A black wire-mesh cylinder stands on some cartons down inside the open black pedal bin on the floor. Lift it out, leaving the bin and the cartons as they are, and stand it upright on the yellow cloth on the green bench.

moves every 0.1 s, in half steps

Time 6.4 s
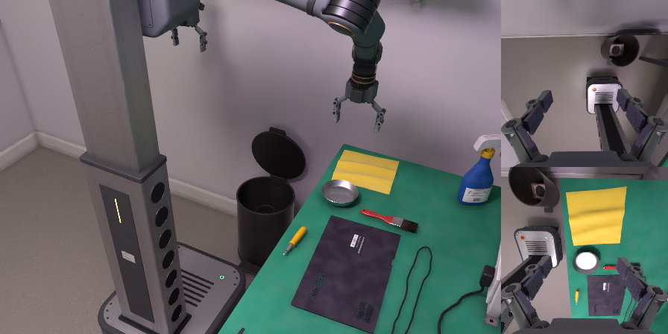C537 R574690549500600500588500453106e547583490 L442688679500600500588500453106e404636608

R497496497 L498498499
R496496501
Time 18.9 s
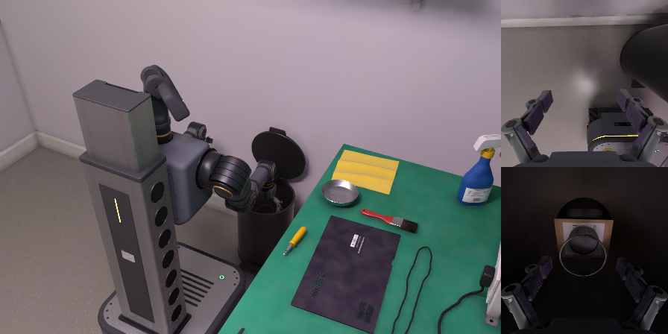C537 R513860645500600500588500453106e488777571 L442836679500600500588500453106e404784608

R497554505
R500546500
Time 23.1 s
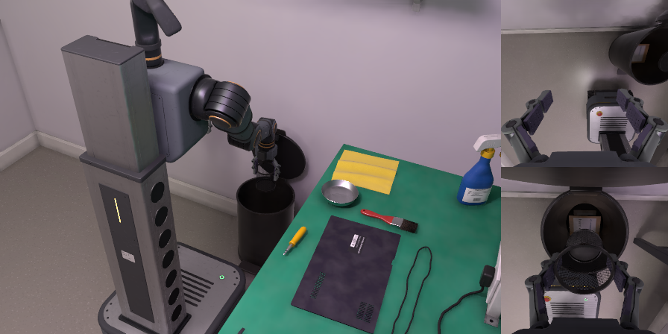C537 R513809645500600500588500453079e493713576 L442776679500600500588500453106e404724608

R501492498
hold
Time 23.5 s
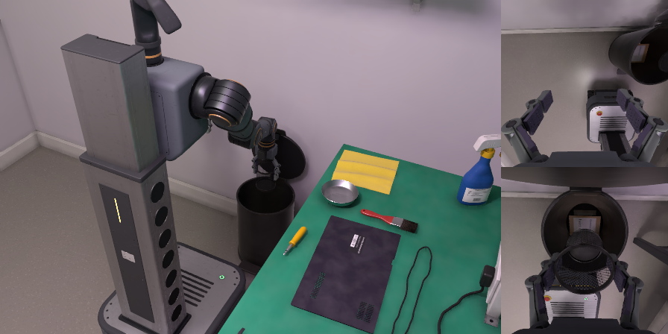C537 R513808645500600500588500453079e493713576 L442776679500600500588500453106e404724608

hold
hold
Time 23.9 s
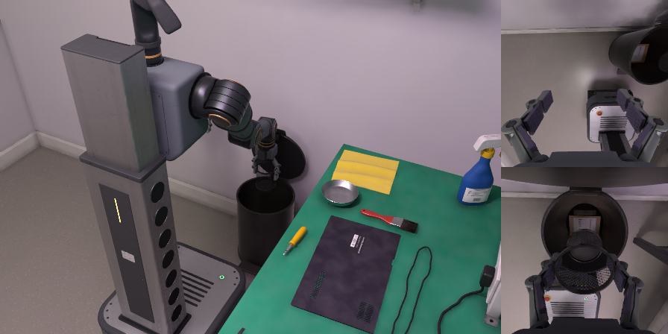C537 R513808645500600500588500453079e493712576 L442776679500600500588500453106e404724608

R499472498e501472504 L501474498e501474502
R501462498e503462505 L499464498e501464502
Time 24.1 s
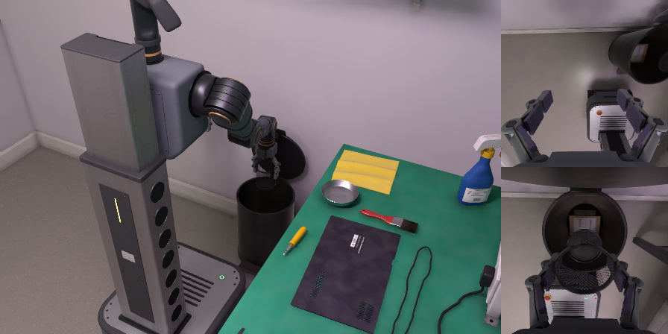C537 R513806645500600500588500453079e493711576 L442774679500600500588500453106e404722608

R501452498e501454502 L499454498e501456502
R501442498e498454499 L501444498e501450502
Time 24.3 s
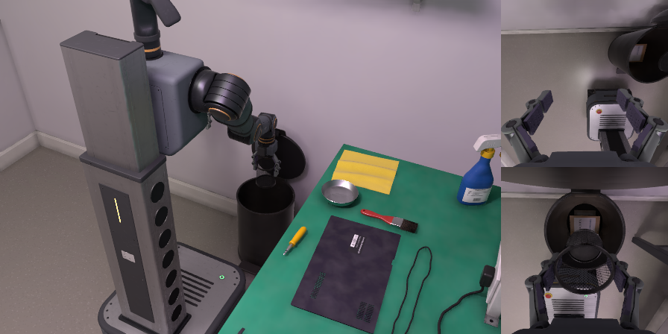C537 R513803645500600500588500453079e493707576 L442770679500600500588500453106e404719608

R499436496e495456495 L501436498e501448504
R499436496e495454497 L501438498e501446504
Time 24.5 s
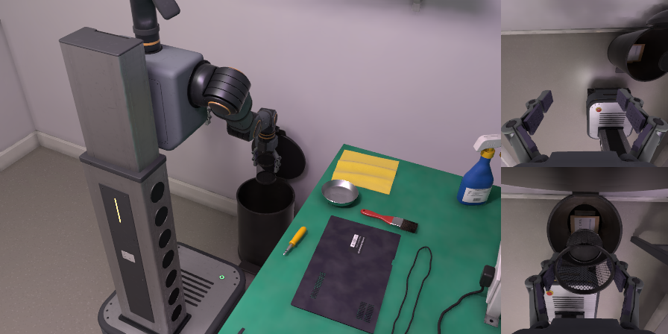C537 R513797645500600500588500453079e492704575 L442765679500600500588500453106e404714608

R499442496e499448502 L499442498e501446504
R499442498e501444504 L498444499e501446504
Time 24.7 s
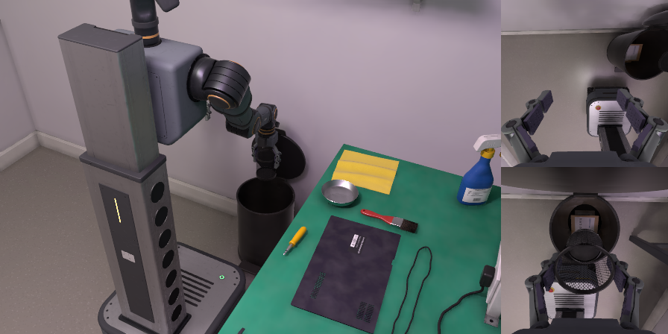C537 R513792645500600500588500453079e492700575 L442760679500600500588500453106e404710608

R499444498e501444504 L500444500e501446504
R499444498e503444505 L501448498e501446502
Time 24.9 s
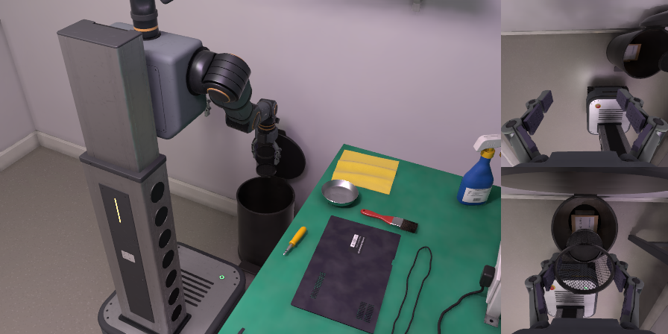C537 R513788645500600500588500453079e492695575 L442755679500600500588500453106e404705608

R499446498e503442505 L501448498e501446502
R501444498e503444505 L499446498e501446502
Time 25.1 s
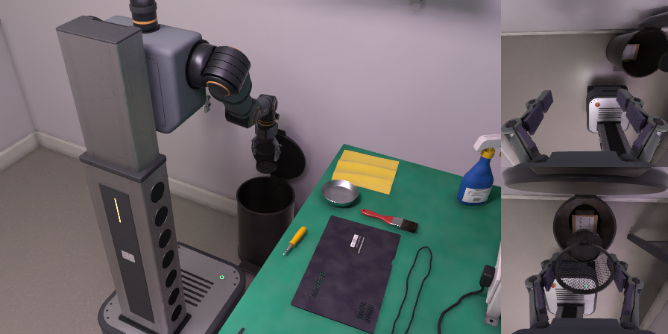C537 R513783645500600500588500453079e492691575 L442751679500600500588500453106e404701608

R501444498e503444505 L499446498e501448502
R501444498e501446502 L499444498e501448502
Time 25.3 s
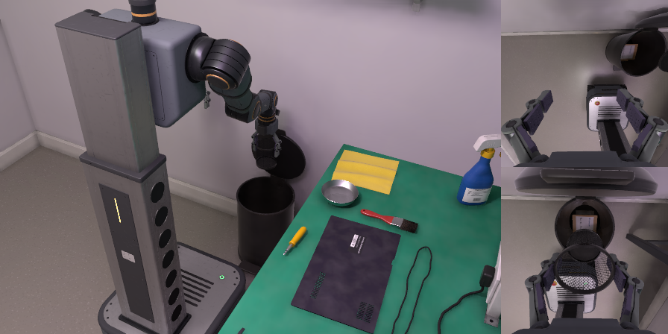C537 R513779645500600500588500453079e492686575 L442746679500600500588500453106e404696608

R499446496e501446504 L501446498e501448502
R499448498e503444505 L501448498e501446504
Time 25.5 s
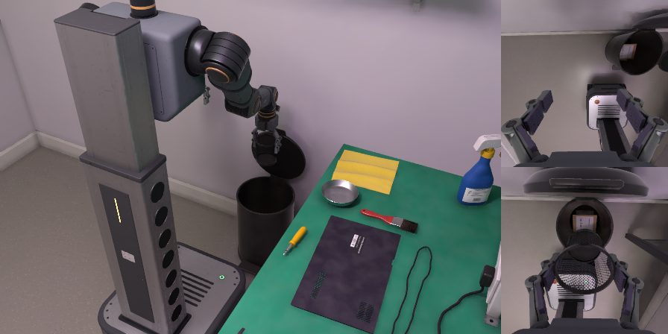C537 R513774645500600500588500453079e492682575 L442742679500600500588500453106e404692608

R499446498e503444505 L501446498e501446504
R499446498e503442505 L501448498e501446502
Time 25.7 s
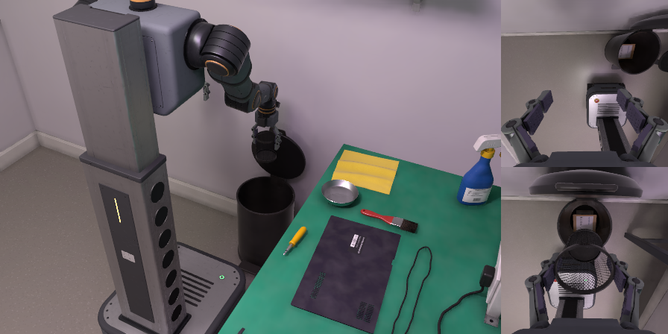C537 R513770645500600500588500453079e492677575 L442737679500600500588500453106e404687608

R501444498e503442505 L501446498e501446502
R499444496e503444505 L501446498e501446502
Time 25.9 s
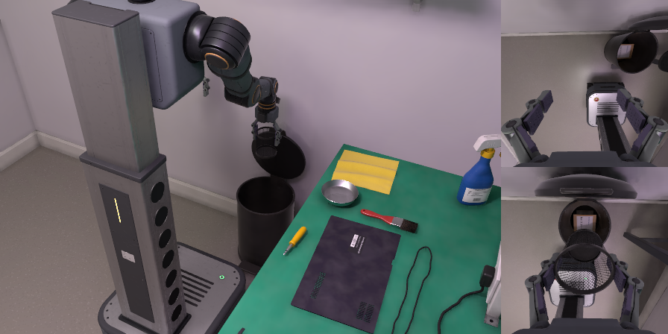C537 R513765645500600500588500453079e492673575 L442733679500600500588500453106e404682608

R501444498e503444505 L499446498e501446504
R501446498e503444505 L499448498e501446504
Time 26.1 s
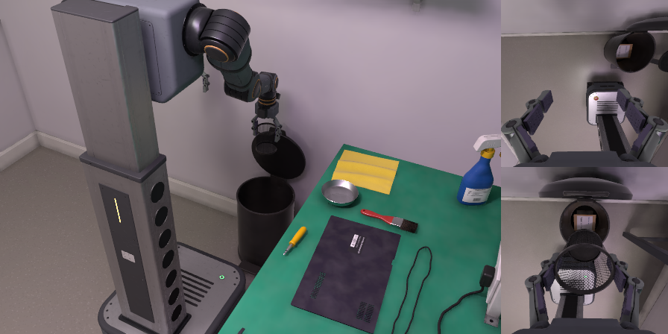C537 R513761645500600500588500453079e492668575 L442728679500600500588500453106e404678608

R499446498e503446505 L499446498e501448504
R499446498e503446505 L499448498e501448504
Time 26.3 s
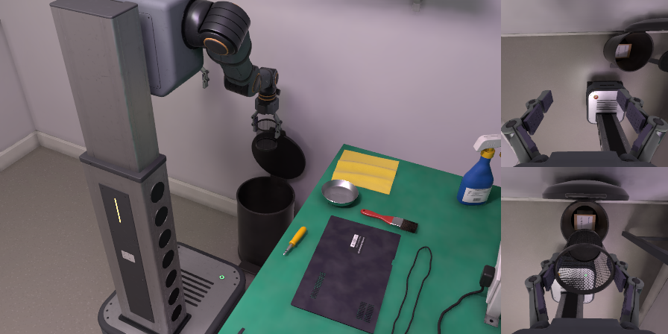C537 R513756645500600500588500453079e492663575 L442724679500600500588500453106e404674608

R499444498e501446504 L501446498e501448504
R499446496e503444505 L501448498e501446504
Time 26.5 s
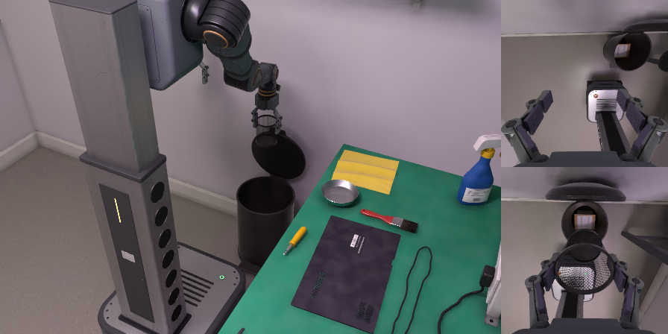C537 R513752645500600500588500453079e492659575 L442719679500600500588500453106e404669608

R501446496e503442505 L501446498e501446504
R501450496e506440508 L499450498e501446504
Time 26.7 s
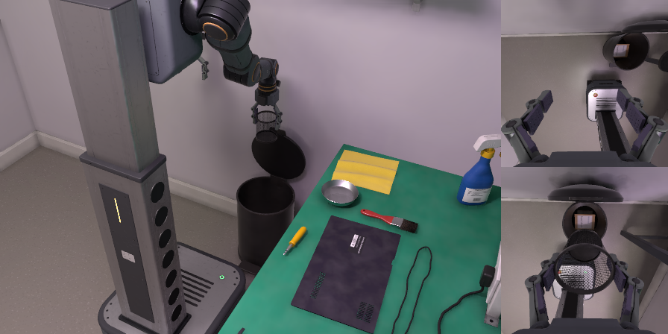C537 R513747645500600500588500453079e492655575 L442715679500600500588500453106e404665608

R501454498e509436513 L499456498e501448502
R499464498e509442515 L499468498e501456502
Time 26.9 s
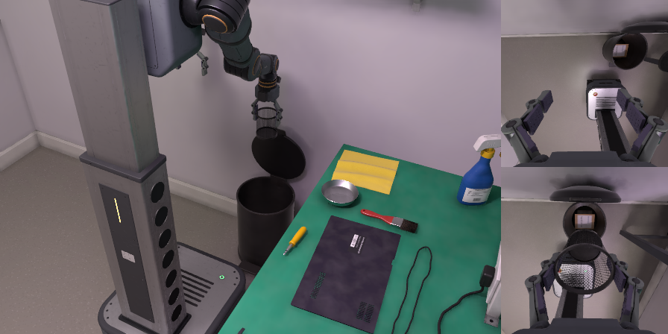C537 R513743645500600500588500453079e492650575 L442711679500600500588500453106e404660608

R499476498e507460512 L501478498e501470504
Re504480507
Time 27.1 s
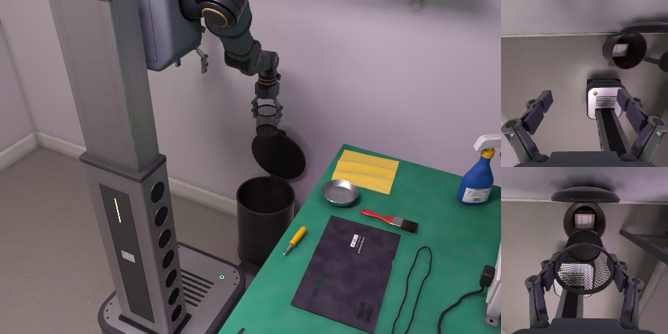C537 R513741645500600500588500453079e493645576 L442709679500600500588500453106e404657608

R501492498
hold
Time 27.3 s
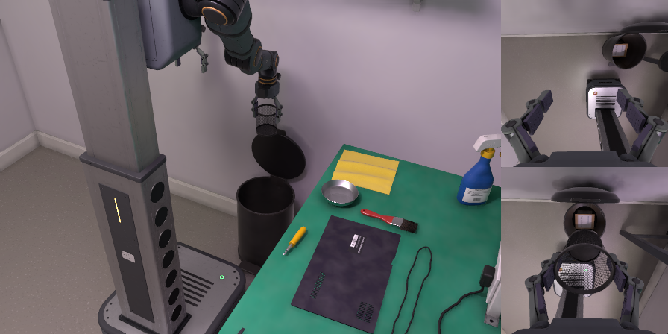C537 R513741645500600500588500453079e493645576 L442709679500600500588500453106e404657608

hold
R510482484
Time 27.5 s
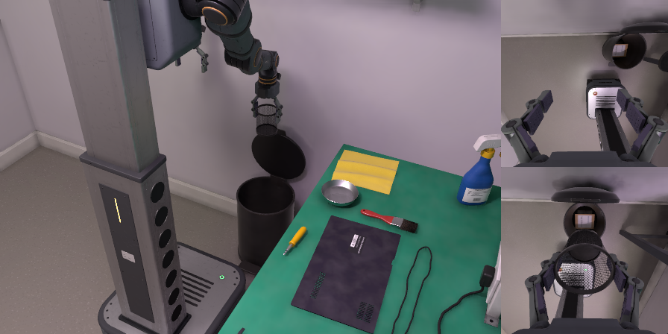C537 R513741645500600500588500453079e493645576 L442708679500600500588500453106e404657608

R522468471 L499496498
R535454453
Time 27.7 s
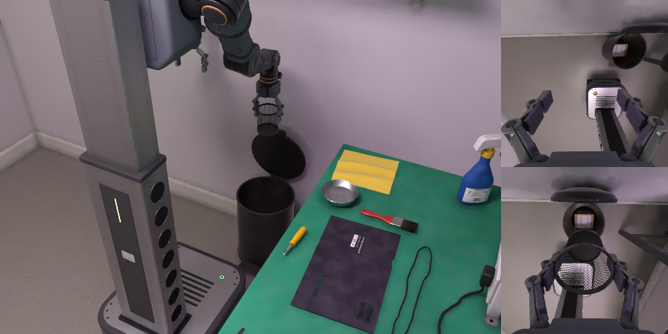C537 R515739644500600500588500453079e491649572 L442708679500600500588500453106e404657608

R544444441
R553434429
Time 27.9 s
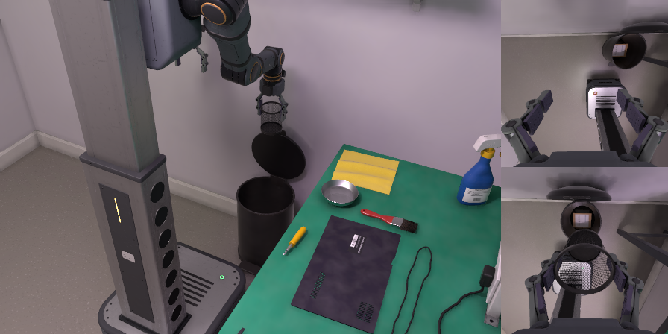C537 R518734639500600501588501453079e490653566 L442708679500600500588500453106e404657608

R562426419498500499500
R566426414
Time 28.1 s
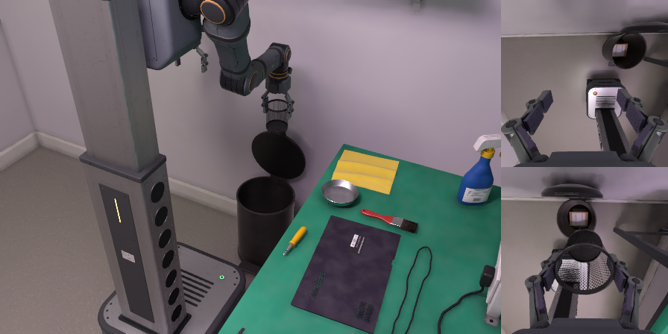C537 R524728633500600501588500453079e490657559 L442708679500600500588500453106e404657608

R568428412
R571434411
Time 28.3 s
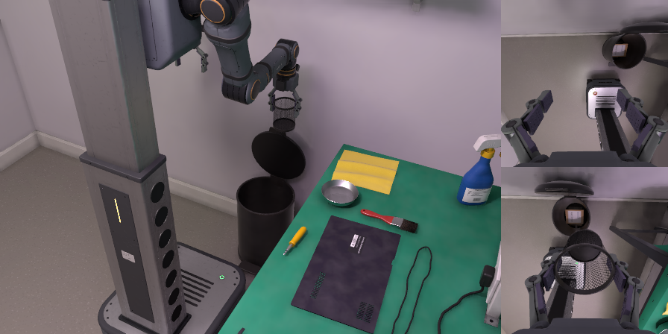C537 R529722625500600501588500453079e492660552 L442708679500600500588500453106e404657608

R574438407
R576444404
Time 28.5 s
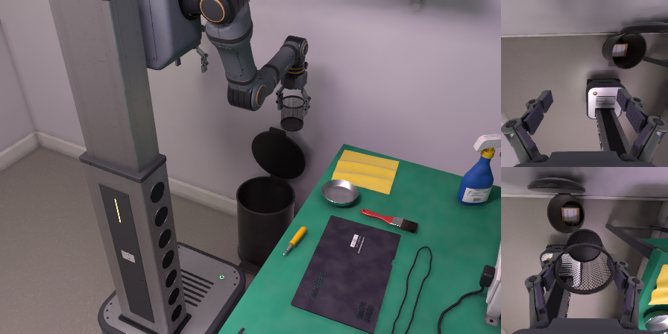C537 R536717618500600501588500453079e497661545 L442708679500600500588500453106e404657608

R577452402
R579464401
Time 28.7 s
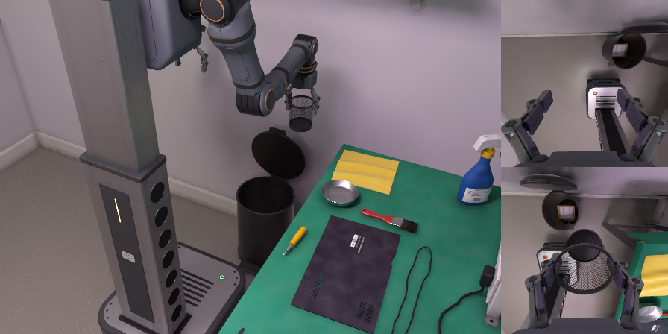C537 R543712609500600501588500453079e503661538 L442708679500600500588500453106e404657608

R580474399
R582484397
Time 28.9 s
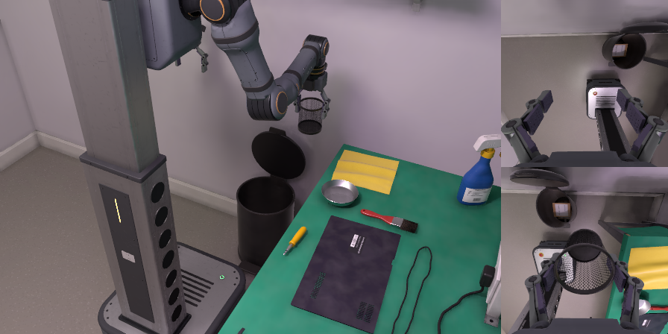C537 R550710601500600500588500453079e510659529 L442708679500600500588500453106e404657608

R583490395
R583494395
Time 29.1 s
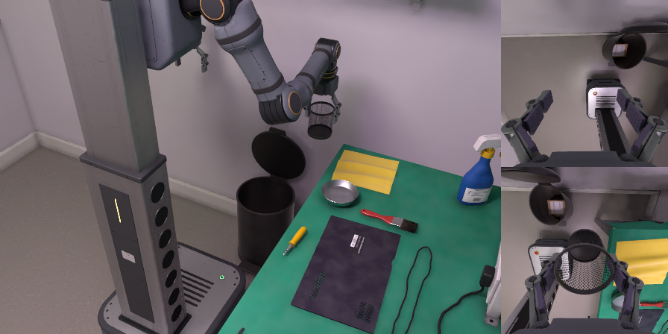C537 R557709592500600500588500453079e518656520 L442708679500600500588500453106e404657608

R582496397
R582496397
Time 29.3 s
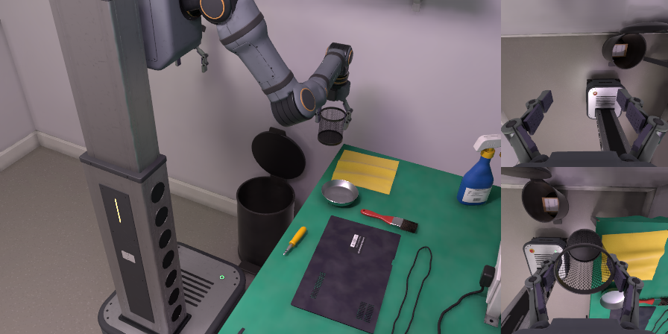C537 R565709583500600500588500453079e525650511 L442708679500600500588500453106e404656608

R580496397
R579496401
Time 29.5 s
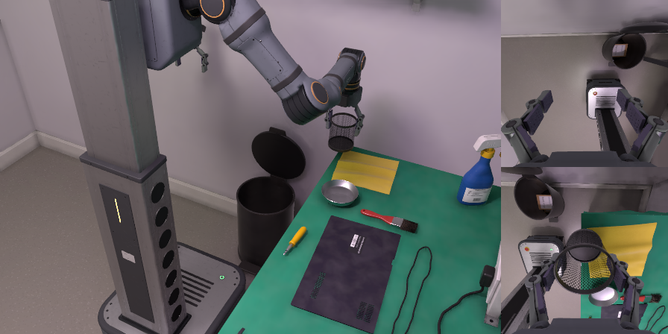C537 R572709574500600500588500453079e531642504 L442708679500600500588500453106e404656608

R576498404
R568502414
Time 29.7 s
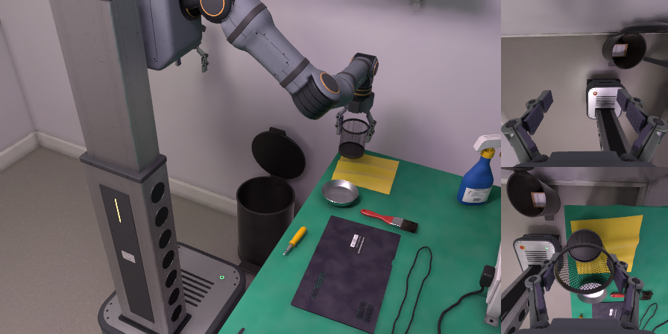C537 R579709566500600500588500453079e536635499 L442708679500600500588500453106e404656608

R556510426
R538524448
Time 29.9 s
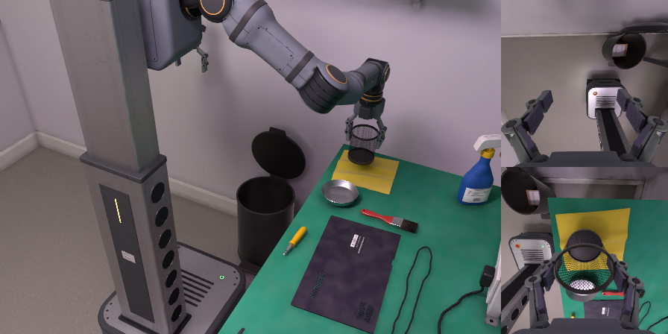C537 R585710559500600500588501453079e539630496 L442708679500600500588500453106e404656608

R520536470
R505536489
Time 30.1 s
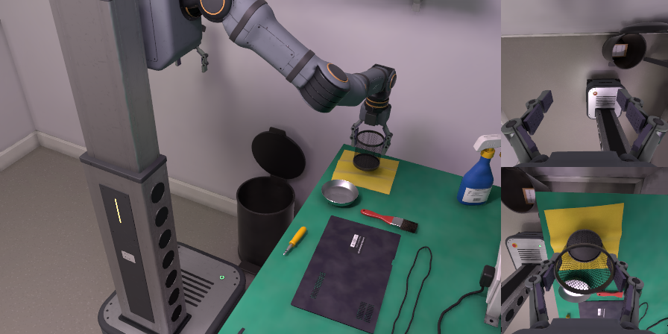C537 R587714555499600500588501453079e538630496 L442708679500600500588500453106e404656608

R499530498
R498520499
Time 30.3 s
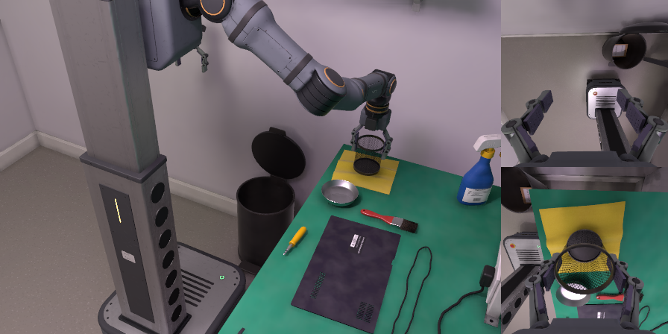C537 R588717555500600500588500453079e537633497 L442708679500600500588500453106e404656608

R496516499
R496508499
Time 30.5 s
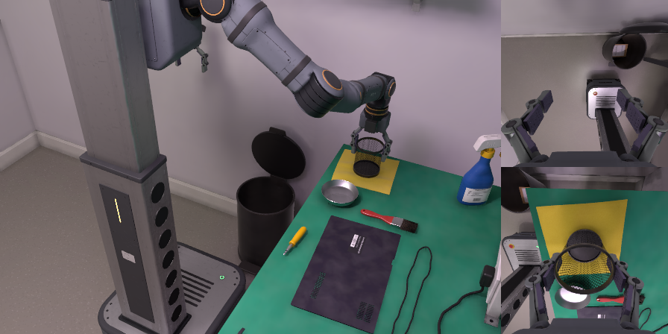C537 R588719555500600500588500453079e536635498 L442708679500600500588500453106e404656608

hold
R496500499
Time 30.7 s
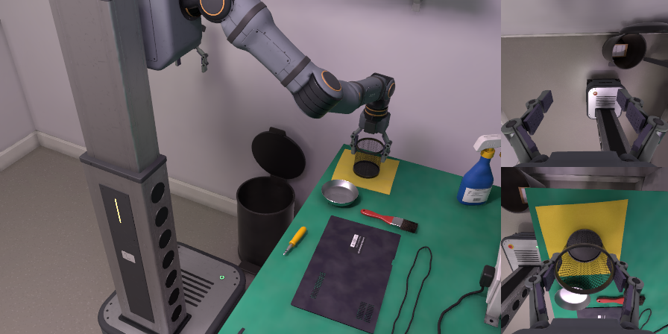C537 R588719555500600500588500453079e536635498 L442708679500600500588500453106e404656608

hold
hold
R496500499500500500526
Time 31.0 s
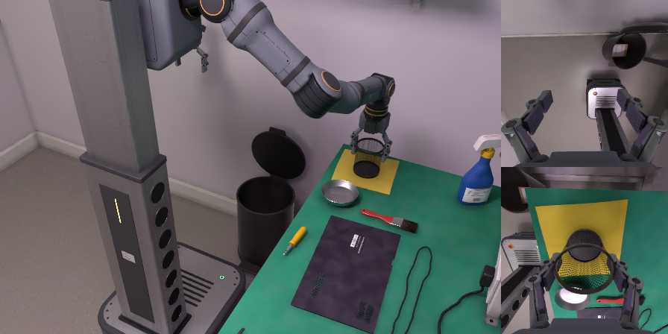C537 R588719555500600500588500453079e536635498 L442708679500600500588500453106e404656608

hold
hold
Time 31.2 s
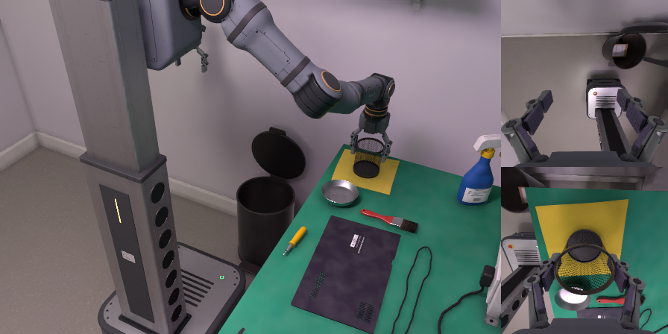C537 R588719555500600500588500453084e536635498 L442708679500600500588500453106e404656608

hold
hold
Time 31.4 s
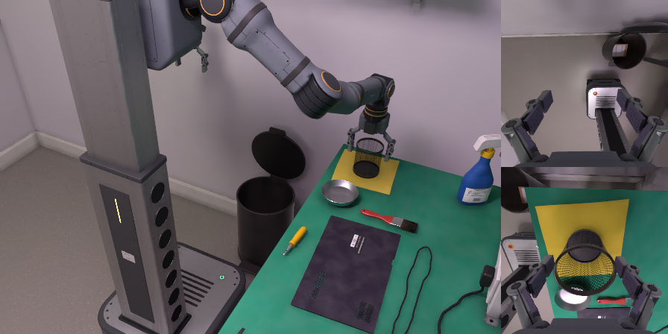C537 R588719555500600500588500453105e535635498 L442708679500600500588500453106e404656608

hold
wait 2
R499496498
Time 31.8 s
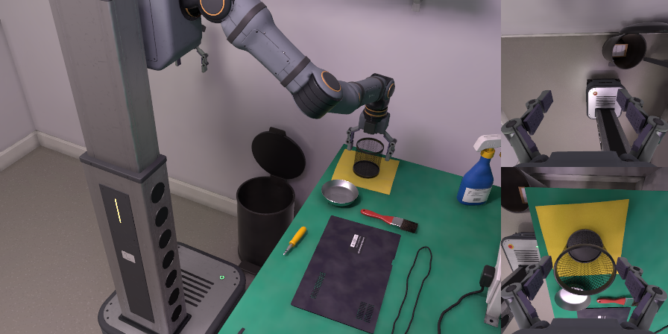C537 R587719555500600500588500453105e536635498 L442708679500600500588500453106e404656608

R499494498
R498490499
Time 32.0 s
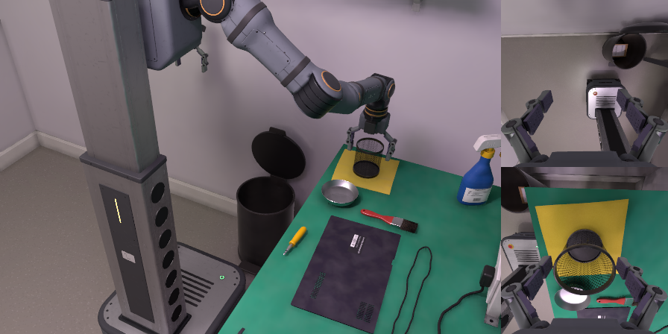C537 R588719555500600500588500453105e536635498 L442708679500600500588500453106e404656608

R498482499
R498466499
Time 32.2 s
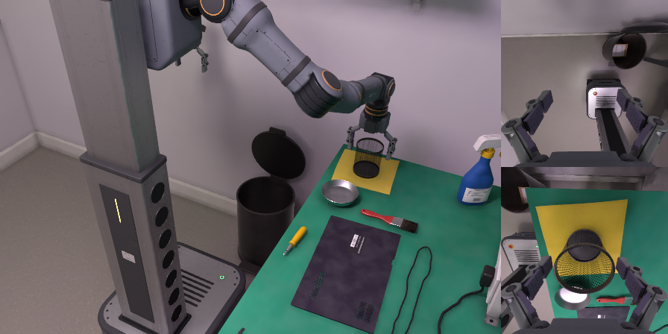C537 R588718555500600500588500453105e536634498 L442708679500600500588500453106e404656608

R498444499
R499424498
